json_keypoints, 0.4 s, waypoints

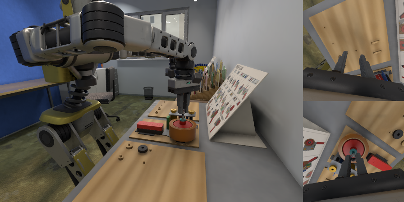R 488 -30 116, 0 0 -100, -70 -72 0, 15. L 404 291 121, 0 1 -100, 85 -53 0, 33. Base. Camera 542 -583 323, -29 91 -30, 95 30 -2
{"right": {"points": [487.7, -30.0, 236.0, 500.1, -17.8, 116.0, 475.6, -42.9, 116.0]}, "left": {"points": [404.1, 289.9, 241.1, 426.4, 276.3, 121.0, 381.4, 304.8, 121.3]}, "base": [0.0, 0.0, 0.000]}

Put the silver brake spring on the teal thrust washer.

{"right": {"points": [487.2, -30.3, 228.0, 494.4, -23.3, 108.0, 480.3, -37.7, 108.0]}, "left": {"points": [404.2, 289.8, 241.2, 426.4, 276.3, 121.1, 381.4, 304.7, 121.3]}, "base": [0.1, 0.0, 0.000]}
